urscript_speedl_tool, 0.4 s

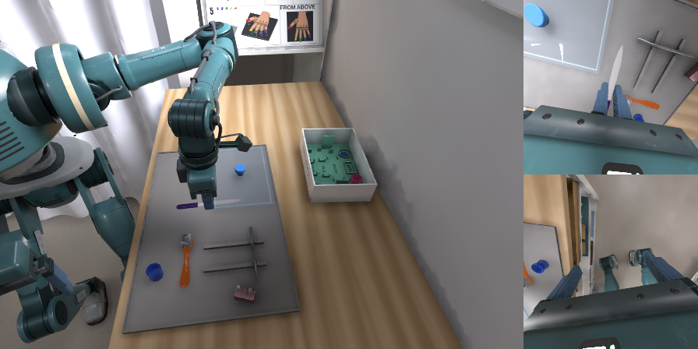R -373 473 171, 0 100 0, -89 0 -46, 110. L -110 481 390, 0 100 0, 15 0 -99, 11. Base. Camera 565, 1 72 70, 100 -1 0

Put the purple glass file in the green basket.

speedl(in_tool([0.000, 0.000, 0.000, 0.00, 0.00, 0.00]), a=5) # right
rq_move(0) # right
speedl(in_tool([0.001, 0.000, -0.015, 0.00, 0.00, 0.00]), a=5) # left
rq_move(254) # left
set_base([0.000, 0.000, 0.000])
